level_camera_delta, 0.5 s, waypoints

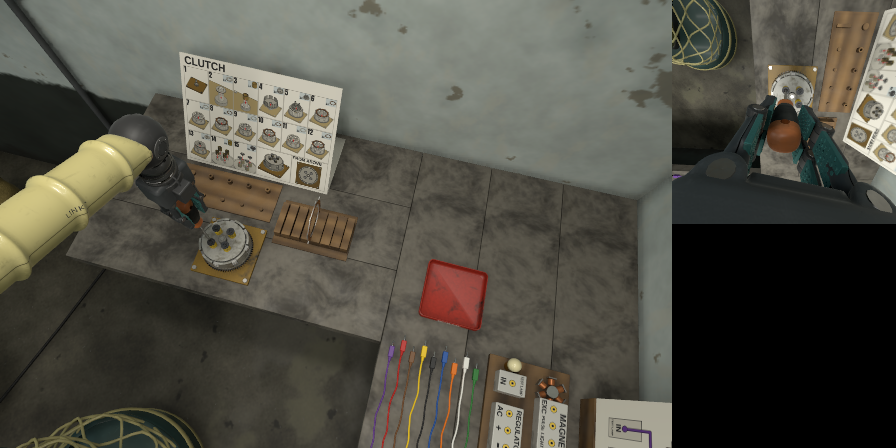R -306 796 383, 2 100 -3, 50 2 87, 31. Base. Camera 1071, 0 91 40, 100 0 0

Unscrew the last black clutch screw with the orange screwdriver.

R498510498500504500470 B500500500
